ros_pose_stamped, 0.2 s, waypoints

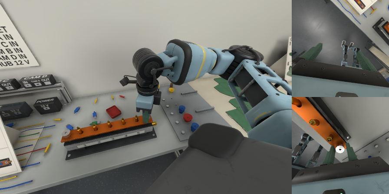R 408 -243 105, 0 0 -100, 62 -79 0, 34. L 399 290 291, 0 0 -100, 0 -100 0, 110. Base. Head -40 40. Camera 190 -54 440, 59 -49 -64, -64 -77 0
right_pose: {position: {x: 0.4080, y: -0.2432, z: 0.1046}, orientation: {x: -0.945, y: -0.326, z: 0.002, w: 0.000}}
right_gripper: {position: 0.0343}
left_pose: {position: {x: 0.3993, y: 0.2902, z: 0.2913}, orientation: {x: 1.000, y: 0.001, z: 0.000, w: 0.000}}
left_gripper: {position: 0.1100}
base: {forward: 0.0000, left: 0.0000, turn_left: 0.000}
head: {pan: -0.696, tilt: 0.698}

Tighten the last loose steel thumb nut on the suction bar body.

right_pose: {position: {x: 0.4078, y: -0.2429, z: 0.1055}, orientation: {x: -0.982, y: -0.187, z: 0.002, w: 0.000}}
right_gripper: {position: 0.0150}
left_pose: {position: {x: 0.3994, y: 0.2892, z: 0.2915}, orientation: {x: 1.000, y: 0.001, z: 0.000, w: 0.000}}
base: {forward: 0.0000, left: 0.0001, turn_left: 0.000}
